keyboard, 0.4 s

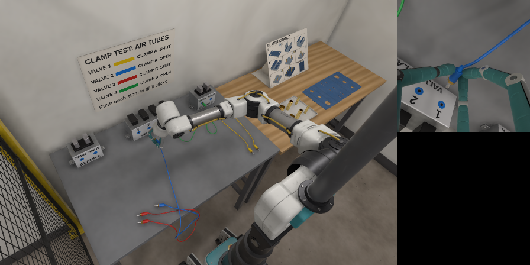R -121 1008 734, -21 96 20, -69 0 -73, 6, tips 0 -20 199, 3 1 199, -4 1 201. Base. Camera 1955, 6 78 63, 100 -8 0

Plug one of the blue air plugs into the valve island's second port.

> a23 f21 w51 i1 e5 z10 thumb 0 3 -1 index -4 -1 -2 middle 3 -2 -2
